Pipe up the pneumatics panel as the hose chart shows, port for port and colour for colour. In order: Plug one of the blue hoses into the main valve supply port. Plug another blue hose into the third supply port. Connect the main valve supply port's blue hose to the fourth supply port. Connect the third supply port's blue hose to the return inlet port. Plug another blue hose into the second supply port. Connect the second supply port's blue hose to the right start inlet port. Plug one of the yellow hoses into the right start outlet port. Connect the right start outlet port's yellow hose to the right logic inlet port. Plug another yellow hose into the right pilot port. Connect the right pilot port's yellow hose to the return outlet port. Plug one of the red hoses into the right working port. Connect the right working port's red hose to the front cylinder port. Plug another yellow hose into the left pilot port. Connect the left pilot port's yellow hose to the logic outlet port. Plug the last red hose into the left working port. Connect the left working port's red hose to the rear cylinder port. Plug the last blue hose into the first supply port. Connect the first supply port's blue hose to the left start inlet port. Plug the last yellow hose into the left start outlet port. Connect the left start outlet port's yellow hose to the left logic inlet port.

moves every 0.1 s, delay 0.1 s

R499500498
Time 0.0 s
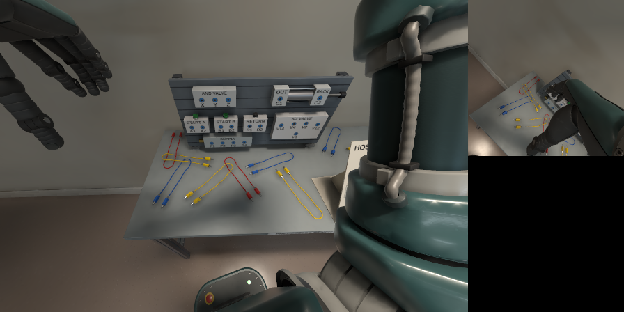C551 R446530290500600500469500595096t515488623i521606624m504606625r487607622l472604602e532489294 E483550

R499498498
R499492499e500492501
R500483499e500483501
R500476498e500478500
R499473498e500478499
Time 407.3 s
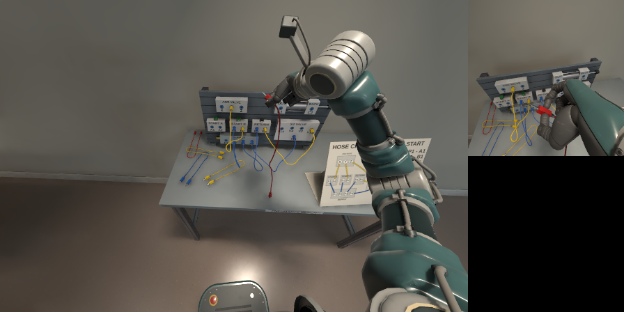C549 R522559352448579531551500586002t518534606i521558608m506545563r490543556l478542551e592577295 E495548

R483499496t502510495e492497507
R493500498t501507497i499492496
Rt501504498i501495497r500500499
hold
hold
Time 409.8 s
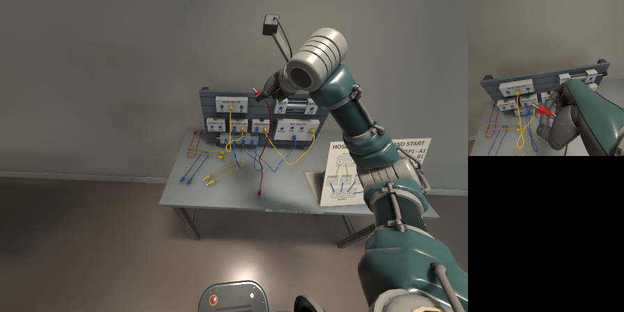C549 R520563363447580530550501586003t519534606i518558608m506545563r490543555l478542551e590578297 E495548

R532540497499510497500t499506498i501493496
R542540486499513497500t500505498i501494496e532512464
R547537484498514497500t500504498e533506462
R548536485497515496500i501495497e531503462
R548536486497515496500t500505498i501494497e528499462
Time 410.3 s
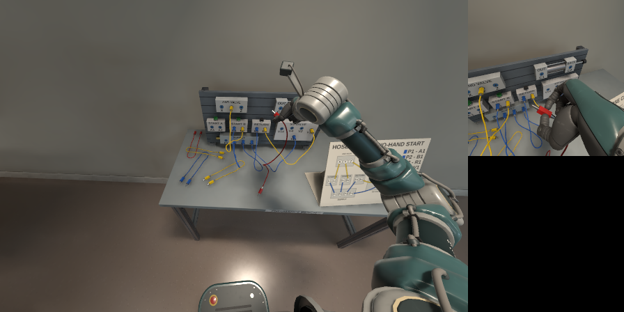C549 R543584359459583538568500573003t518534606i518558608m506545563r490543555l478542551e604584280 E495548

R545534487497515497500t500506498i501493496
R543532487497514497500t500504499i501495497
R538528488497512497500t500505498i501494496
R532523491498511498500t500504498i501495497
R522516501498513500500
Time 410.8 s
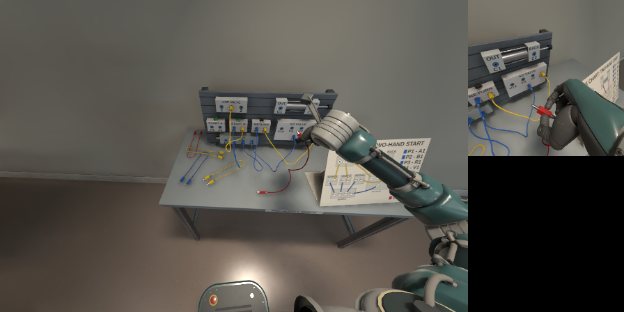C549 R565600354473586542584499555003t518534606i518558608m506545563r490543555l478542551e615581264 E495548

R513510513498514501500
R511511528497515501500t500505498i501494497
R515515539498515501500t500504498i501495497
R519518546498516501500t500505498i501494497
R522519549499516501500t500506497i501493496e473510532
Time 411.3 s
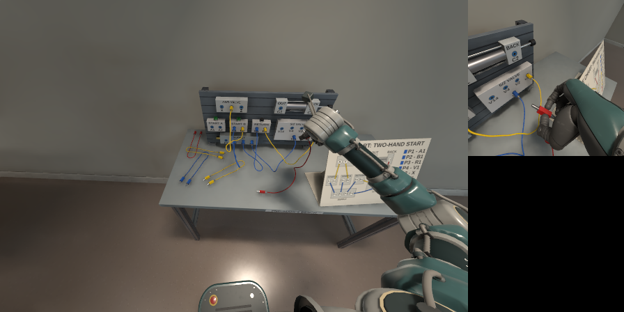C549 R574608370482588545595503531003t518534606i518558608m506545563r490543555l478542551e605589275 E495548

R522519550499516501500t501507497i502492495e470505534
R522520550499516502500t501508496i502491494e467503534
R519522545500514502500t501509496i502490494e466502533
R516523538500513501500t501511495i502489493e468500528
R511526525500510501500e474501521
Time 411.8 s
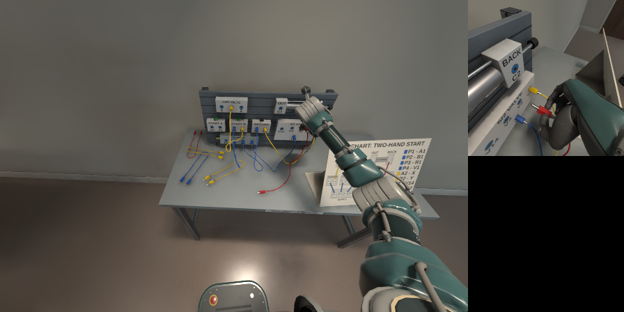C549 R585620394492589546600507504003t518534606i518558608m506545563r490543555l478542551e588591292 E495548

R506528513500508501500
R502526504501505500500
R500521500501503500500
R499511499t500509496i502491494
Rt500505498i501494497
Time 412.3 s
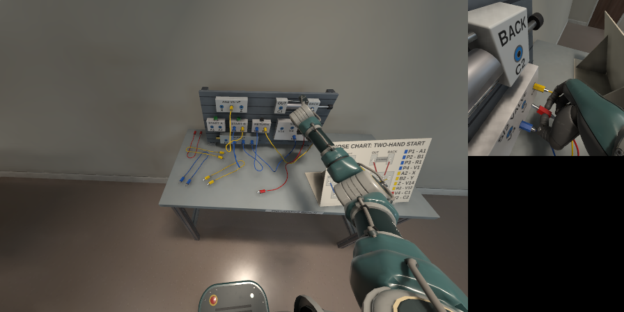C549 R587632398495588546600508496003t518534606i519558608m506545563r490543555l478542551e582593295 E495548

Rt500504498i501495497
hold
R499499499
hold
hold
R500500504499495500500
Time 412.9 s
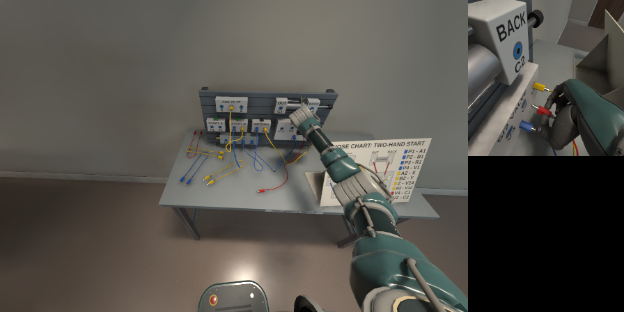C549 R587632398495588547600508496003t518534606i519558608m506545563r490543555l478542551e582593295 E495548

R500502508498491500500
R500501507498493500500
R500500504
R499499502
R499499501
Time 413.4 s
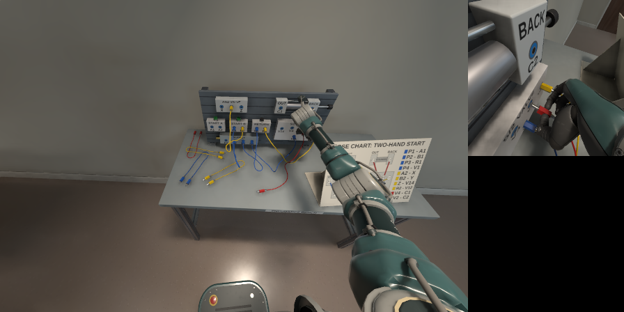C549 R588633402490590544600508505003t518534606i519558608m506545563r490543555l478542551e581592296 E495548

R500498501
hold
R499498501
R499498501
hold
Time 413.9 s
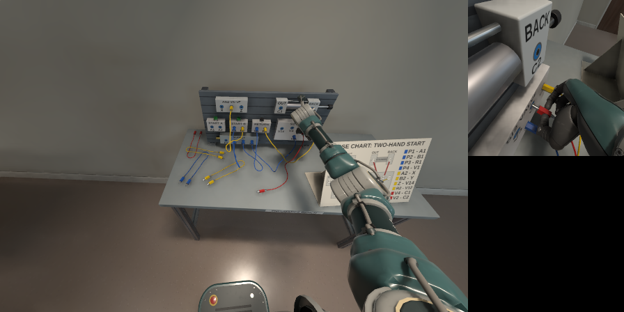C549 R588633403491590544600508504003t518534606i519558608m506545563r490543555l478542551e580591297 E495548

Ri501494496
Rt500506498i501493496
Rt500507497i501492495
Rt501508496i502491494
R499497501
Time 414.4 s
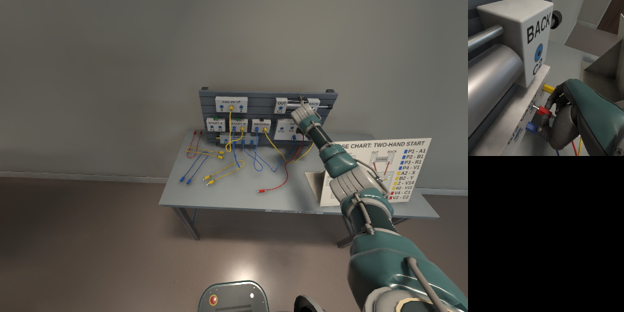C549 R588633403491589544600508504003t518534606i518558608m506545563r490543555l478542551e580591298 E495548

R499495502
R499493502t501508497i502492495
R498493501t501507497i501492495
R498494501t502507497
hold
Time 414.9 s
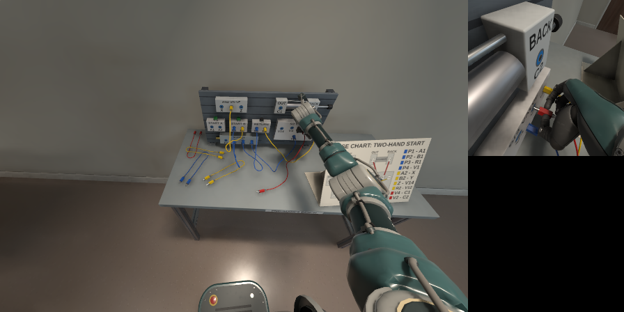C549 R588632403491590543600508504003t516534607i519558608m506545563r490543555l478542551e579591298 E495548

hold
hold
R498497502t503512494i502488493m500499501r500500501l500500501
R497498503t504518490i504483489
R497498504t504519489
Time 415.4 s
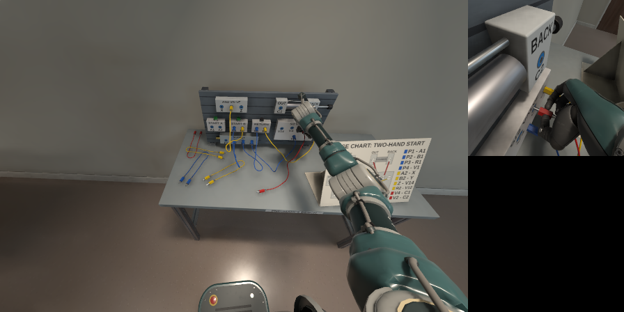C549 R588631404491590543600508504003t516533607i518558608m506545563r490543556l478542551e579590299 E495548

Ri504482488
Rm500501499
R498497501r500500499
hold
hold
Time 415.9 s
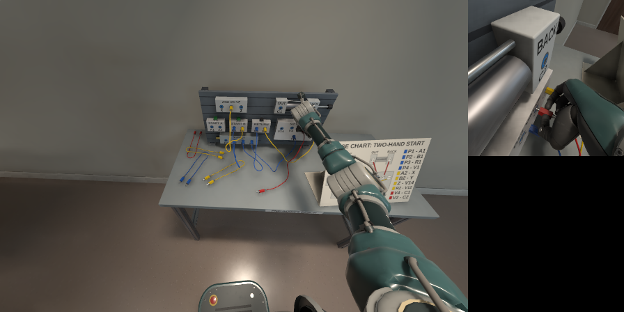C549 R588631405491590543600508504003t516534607i518558608m506545563r490543556l478542551e578590300 E495548

R498498500t503515492i503486492
R498498499t501505498i501495498
R498498498t500499500i500501500
R497498495t500498500
R498501487500504500500t500497500i500502500
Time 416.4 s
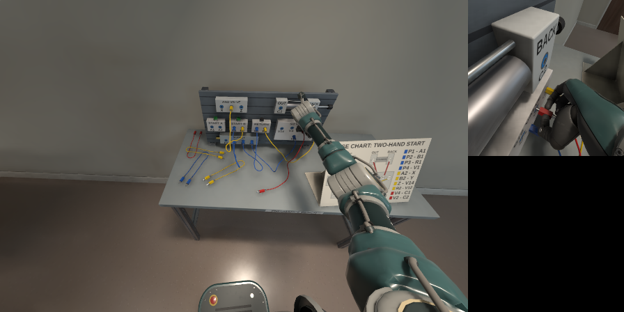C549 R587631404491589544600508504004t517533607i518560608m506545563r490543556l478542551e579590299 E495548

R500504481500509499500t500497500i500502500
R500503485500507499500t500497500i500503500
Rt500499500i499503500m500499502r500499502l500499501
Rm500498506r500497503l501498504
Rt501500500m500498507r500498506l501498505
